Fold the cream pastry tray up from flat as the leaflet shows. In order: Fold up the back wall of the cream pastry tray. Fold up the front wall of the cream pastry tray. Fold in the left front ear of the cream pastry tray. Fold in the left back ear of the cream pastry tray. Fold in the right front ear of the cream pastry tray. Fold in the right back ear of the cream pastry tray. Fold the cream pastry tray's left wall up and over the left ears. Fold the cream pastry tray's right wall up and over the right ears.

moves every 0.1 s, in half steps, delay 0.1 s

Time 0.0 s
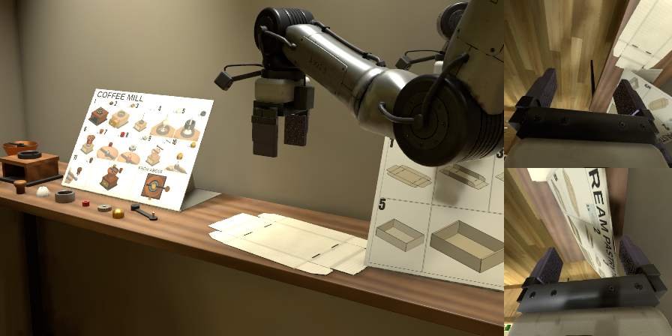C513 R595537512501600500550500587094e671516495 L514542468501600500549499587094e558518403

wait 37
R496508490500498500500
R491522467499494499500e493508471
R484540438497488497500e485516443
R476552406496482496500e479518421
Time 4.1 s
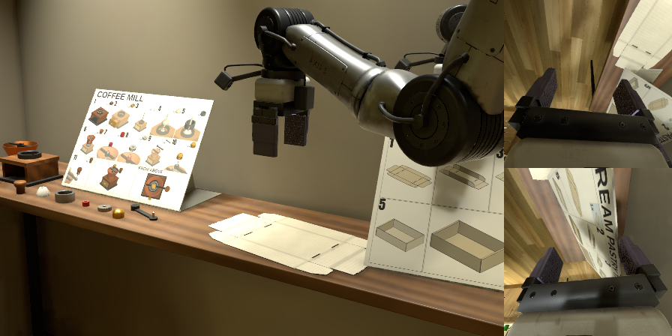C513 R594540508501600499547500588094e670518488 L514542468501600500549499587094e558518403

R467554381496476496500e473516405
R459546361497472497500e469512393
R454532352500468500500e465506388
R452516356501468504500e466500392
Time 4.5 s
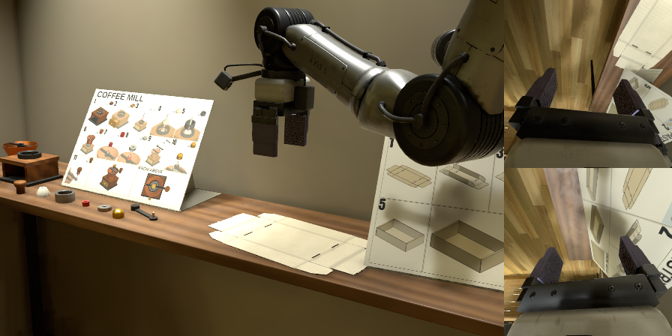C513 R587550481505600498530501595094e663520467 L514542468501600500549499587094e558518403

R456500372501472504500e469494407
R463492401503476506500e473492427
R474490434501484504500e482492451
R487494468500492503500e492496477
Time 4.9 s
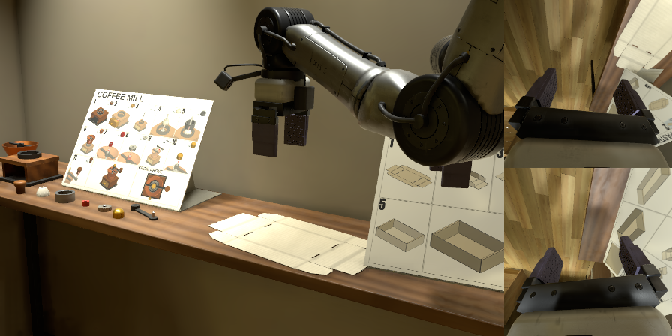C513 R578551457501600500510500599094e658519451 L514542468501600500549499587094e558518403

R496498490
R500500500
hold
hold
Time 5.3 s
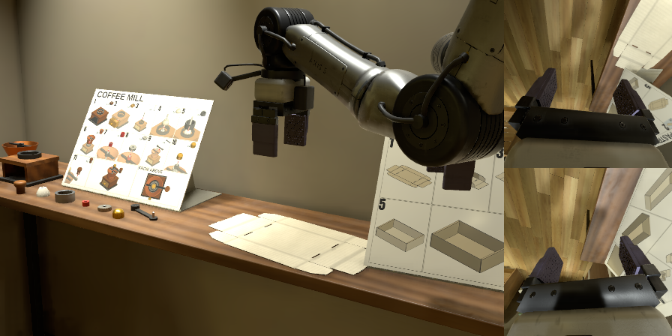C513 R577550454501600500508500600094e657519450 L514542468501600500549499587094e558518403

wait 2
R500504500 L500504500
R500516500e500514500 L500514500e500514500
R500532500e500532500 L500530500e500532500
R500542500e500542500 L501542499e500544500
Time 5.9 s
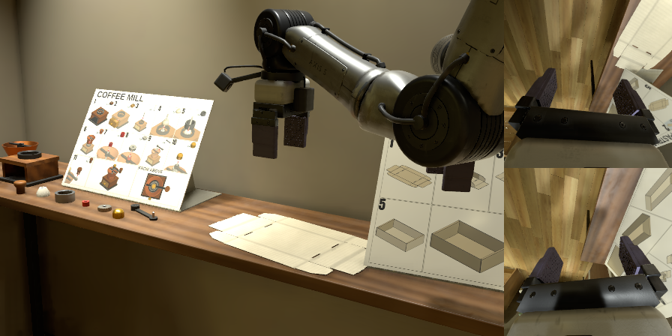C513 R577551454501600500508500600094e658520450 L514544468501600500549499587094e558519403

R500540500e500542500 L500542500e500542500
R500532500e499536499 L500534500e499536501
R500516500e500520500 Le499520501
hold
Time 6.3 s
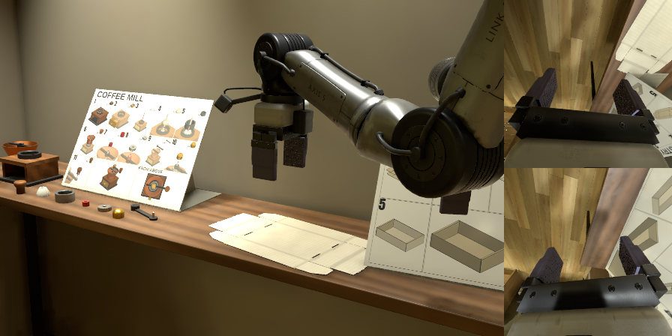C513 R577560454501600500508500600094e657529450 L514553468501600500549499587094e558529403

L499500501
hold
hold
hold
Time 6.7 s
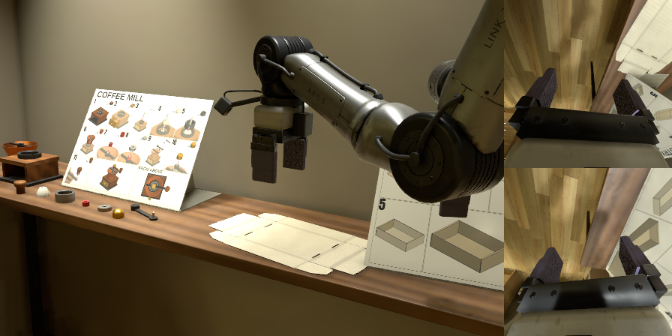C513 R577560454501600500508500600094e657529450 L514553468501600500549499587094e558529403

B501500499
B506500493
B515500483
B525500471
B535501460
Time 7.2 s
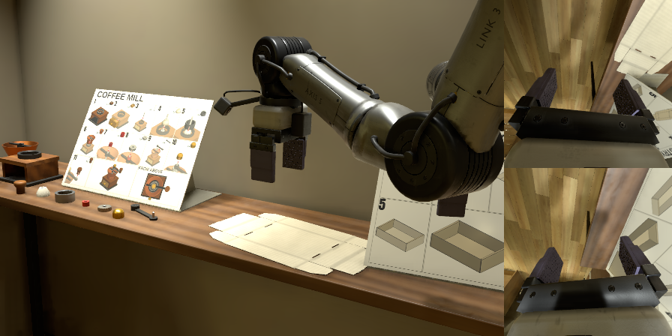C513 R575560457501600500512500599094e654529451 L513553473501600500552499585094e552529408

B543502450
B550504442
B556507434
B560510428
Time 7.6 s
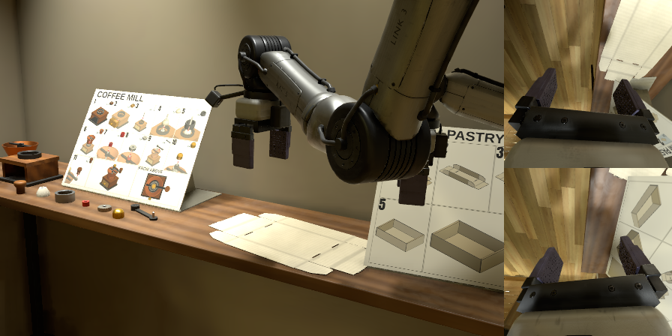C513 R564560472501600500527500596094e640529453 L505553498501600500565499576094e533529428

B562513424
B562517421
B560521420
B557524420
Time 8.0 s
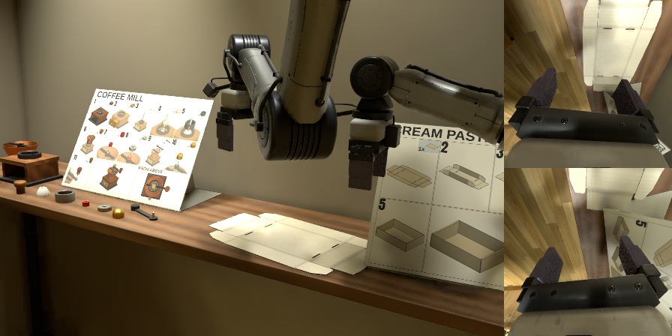C513 R551560492501600500548500588094e620529455 L499553530501600500580500559094e509528456

B553525422
B547526426
B540526431
B534524437
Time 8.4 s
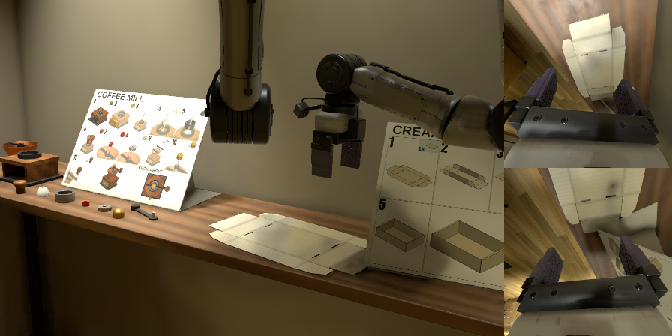C513 R540560508500600500567500574094e600529455 L499553557501600500592500540094e493528480

B528522445
B522519454
B515514464
B506506475
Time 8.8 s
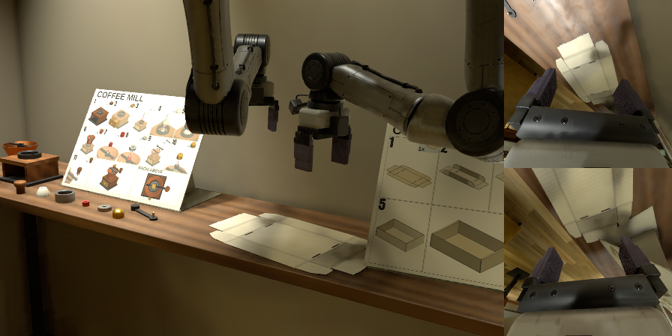C513 R536560516500600499577500563094e588529455 L502553571501600499597500525094e485529495

B500500486
hold
hold
hold
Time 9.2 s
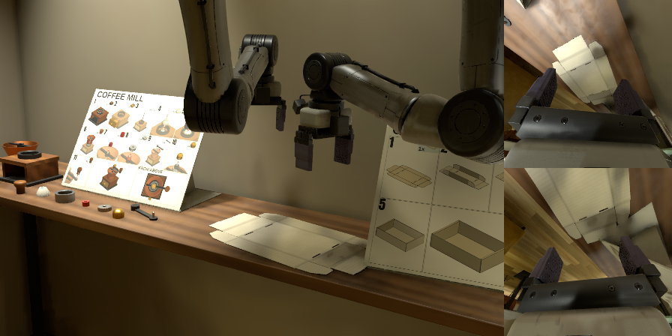C513 R538560516501600499580500560094e588529453 L506553572501600499598499521094e486529496

hold
hold
hold
hold
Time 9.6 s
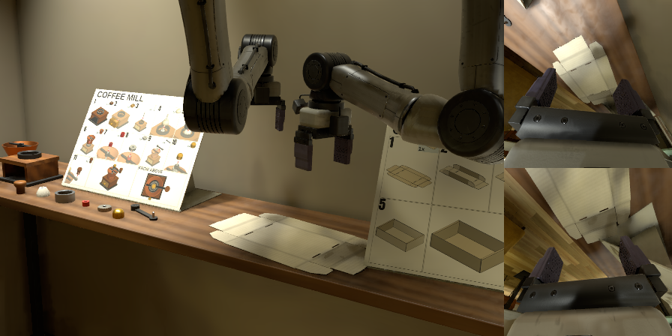C513 R537560516500600499580500560094e588529453 L506553572501600499598499521094e486529496

hold
hold
hold
hold
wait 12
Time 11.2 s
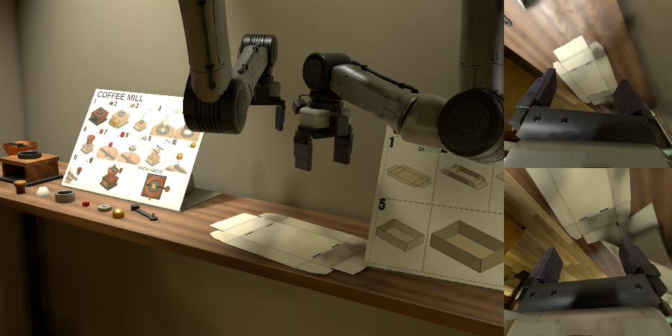C513 R537560516500600499580500560094e588529453 L506553572501600499598499521094e486529496

hold
hold
hold
hold
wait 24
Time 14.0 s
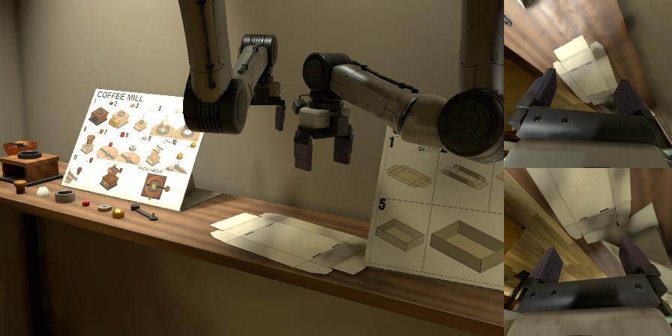C513 R537560516500600499580500560094e588529453 L506553572501600499598499521094e486529496

hold
hold
hold
hold
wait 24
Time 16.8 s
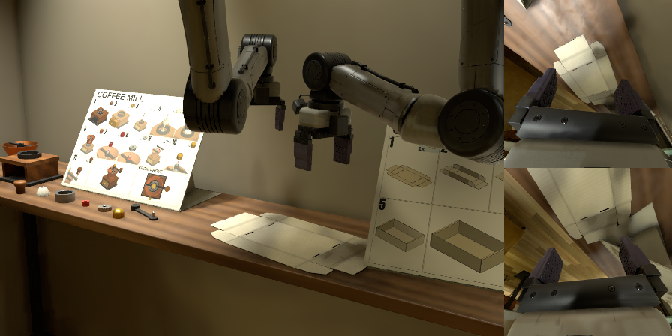C513 R537560516500600499580500560094e588529453 L506553572501600499598499521094e486529496

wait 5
R501502499500502500460 L500502497500506500476
R506506495501508499460 L506512486500530500500
R512514489503516497460 L511524474500560500500
R518520484504522496500 L514536462500582500500
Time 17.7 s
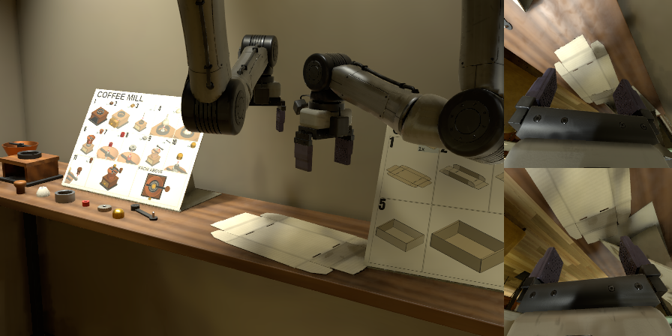C513 R538561516501600500582499557094e588528451 L507554570501600500600499506092e482529494

R521524481504524496460 L516542458500594500500
R521524481504526496460 L516542455500598500500
R521524481504528496460 L515542454500598500500
R518526481506528495460 L513544455500596500500
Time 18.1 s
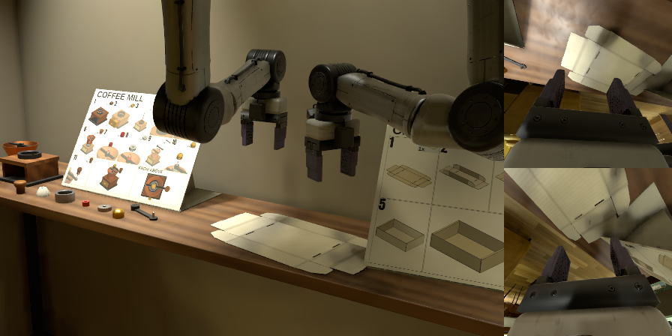C513 R542566512504600503591495541058e589525443 L510563561500600500581500441070e470531490

R518526481506528495460 L515546457499596499500
R519526480506530497460 L516544458499598499500
R519528480506532497464 L516544458500598500500
R522530480507532496500 L517546457500598500500
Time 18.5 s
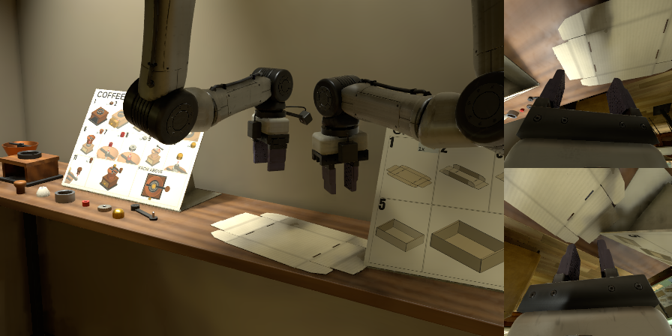C513 R546572508508600505598491519022e589520436 L513573551499600500521500402070e459529490

R522534480507534496500 L518548454499598499500
R524540478510540496500e513488482 L517552457499596499500
R522546480510546496500e515492489 L513556458500590500500
R518548487509548498500e502496496 L510554469500560500500
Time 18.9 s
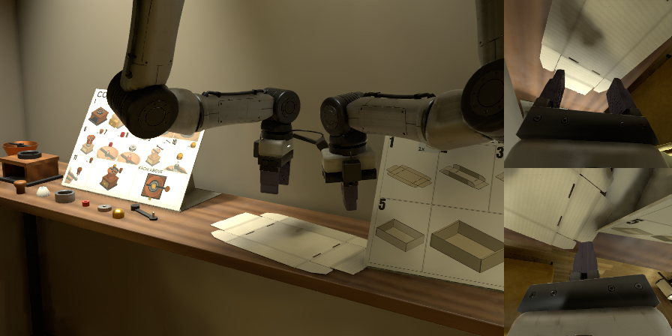C513 R551580503513599509599488491000e590517432 L516584542499600500451499413070e453527492

R510548493504546499500e497504506 L501548483500528500500
R508546503503544497500e496514520 L497544494
R511546512502542496500e497520530 L499538499
R509544516500540494500e487520533 L499534499
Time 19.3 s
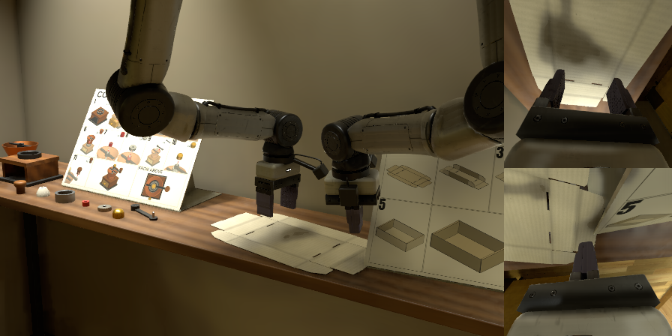C513 R554590503518598507590487458000e589520435 L516594539499600500434499424070e454527492

R508540517499534493500e487520533 L499532499
R505530514499526493500e492518529 L499524499
R505520512499518496500e499514523 L501514499
R503510506e501508513
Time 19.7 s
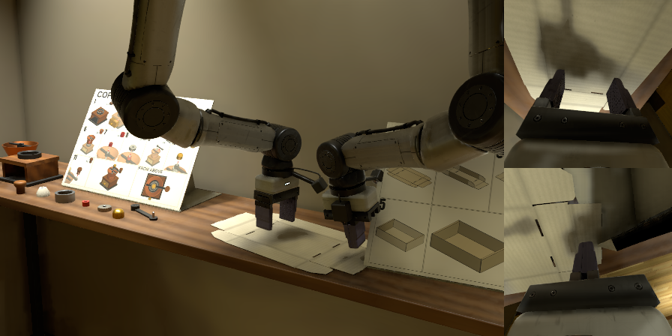C513 R556598506524597502577482439000e587524442 L516600538499600500435499424070e455528491

R501502501500502500500e501502504
hold
hold
hold
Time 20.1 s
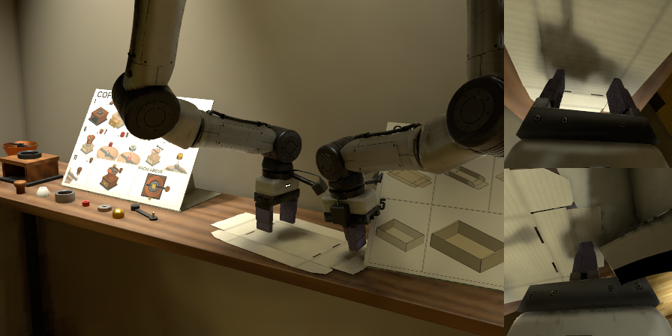C513 R556599507524597501576482437000e587524442 L516600538499600500435499424070e455528491

hold
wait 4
R492506494500490497500 L501508501500502500500
R485510487499478496500 L504516504
R482512481497472494500 L506520503
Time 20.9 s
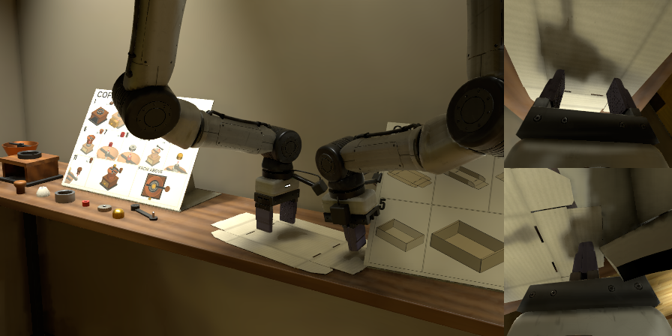C513 R555600506525597502578481441000e588524442 L517601538499600500434499425070e457528492

R484514480496470493500 L506520503500502500500
R487516482497476494500 L504522502
R492516488497482497500 L501522501
R503516492 L500522500
